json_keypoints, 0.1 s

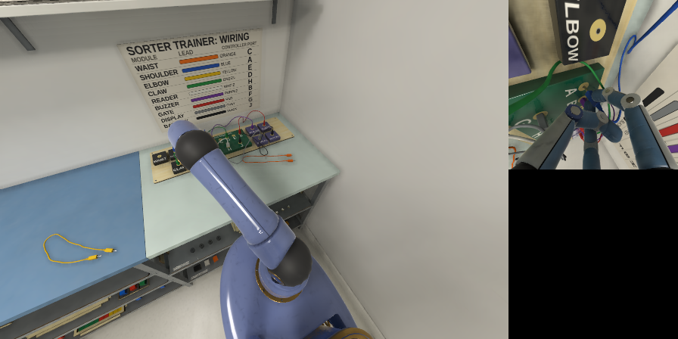R 758 47 59, 57 -38 -73, 66 -32 68, 16, tips 0 28 100, 10 0 142, -10 -1 144. Base. Camera 9 118 654, 57 -28 -77, -44 -90 0
{"arm": {"points": [690.1, 92.2, 147.3, 746.3, 53.0, 47.2, 770.1, 41.2, 71.7], "thumb": [0.0, 27.6, 99.6], "index": [10.3, 0.5, 142.5], "middle": [-10.2, -0.5, 143.7]}, "base": [0.0, 0.0, 0.000]}

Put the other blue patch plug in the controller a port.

{"arm": {"points": [688.8, 91.8, 143.0, 749.9, 50.2, 47.9, 764.1, 43.2, 62.5], "thumb": [0.0, 27.7, 99.7], "index": [-3.7, -1.9, 135.3], "middle": [4.8, -2.4, 136.3]}, "base": [0.0, -0.2, 0.000]}
